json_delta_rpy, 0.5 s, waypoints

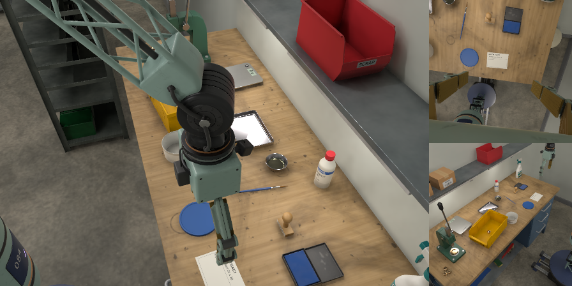R 642 -233 324, 0 0 -100, 0 -100 0, 176. Camera 521 -649 1007, 21 67 -71, 95 -31 -1

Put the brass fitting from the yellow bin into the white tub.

{"arm": {"position": {"x": 5.7, "y": 38.0, "z": -8.1}, "rotation": {"roll": 0.1, "pitch": 0.0, "yaw": 3.3}, "grip": 0.94}}
